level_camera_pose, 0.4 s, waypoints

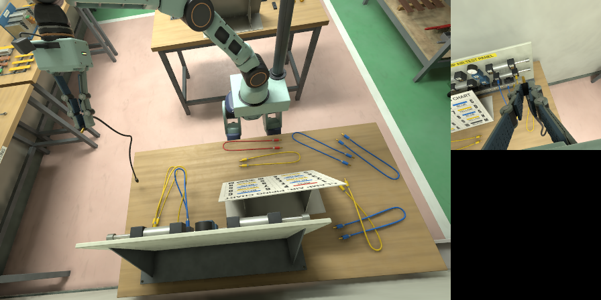R -411 412 316, -1 74 -68, -100 -7 -6, 13. Base. Camera 967, -10 89 45, 99 11 0
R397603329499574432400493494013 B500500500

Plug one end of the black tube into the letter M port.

R396634326503584445400498492000
